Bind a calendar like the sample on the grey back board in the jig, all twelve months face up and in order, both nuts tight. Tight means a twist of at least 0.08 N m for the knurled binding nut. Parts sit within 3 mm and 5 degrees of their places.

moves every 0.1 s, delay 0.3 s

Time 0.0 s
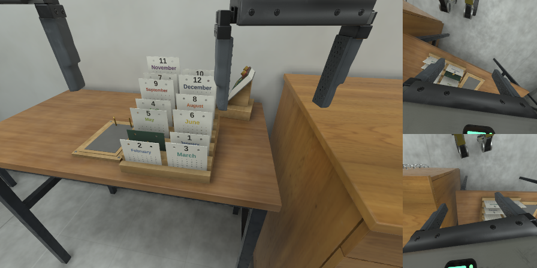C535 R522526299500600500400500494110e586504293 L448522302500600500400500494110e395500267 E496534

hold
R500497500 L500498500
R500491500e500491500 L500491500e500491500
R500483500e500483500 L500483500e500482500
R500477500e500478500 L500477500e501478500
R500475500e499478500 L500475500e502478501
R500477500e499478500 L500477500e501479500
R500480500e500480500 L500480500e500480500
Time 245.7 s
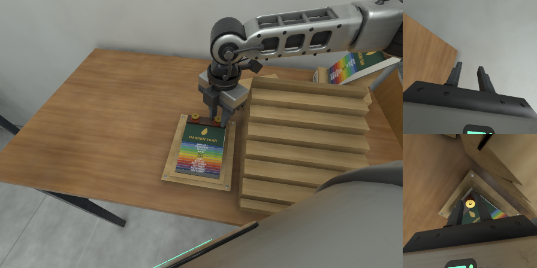C555 R513599329500600500567500426031e584533321 L385564328477523594495403522036e375519216 E477555

R500461500
R500455500
R500460500e499482500
R500473500e498486500
R500486500
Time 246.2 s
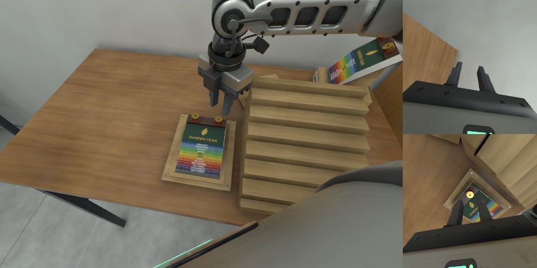C555 R513585329500600500567500426031e585529321 L385564328477523595495403522036e375519216 E477555

R500495500
hold
R500500500
hold
hold
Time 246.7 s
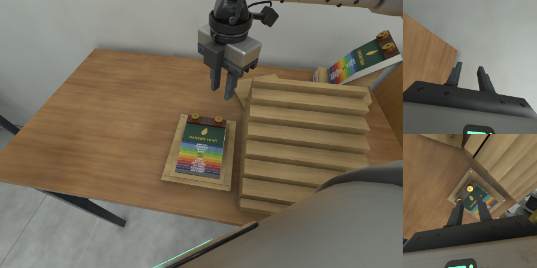C555 R513574329500600500567500426031e584523321 L385564328477523594495403522036e375519216 E477555

hold
hold
hold
hold
hold
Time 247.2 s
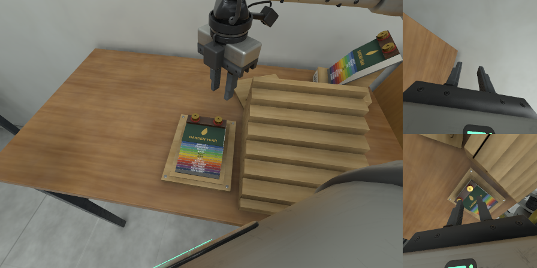C555 R513574329500600500567500426031e584523321 L385564328477523594495403522036e375519216 E477555

hold
hold
hold
hold
hold
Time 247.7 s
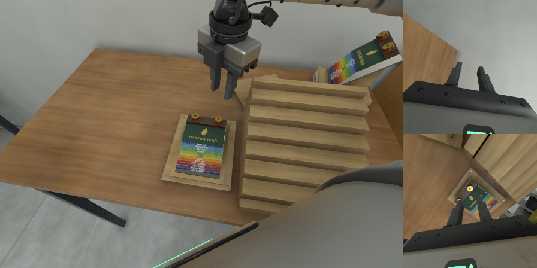C555 R513574329500600500567500426031e584523321 L385564328477523594495403522036e375519216 E477555

done
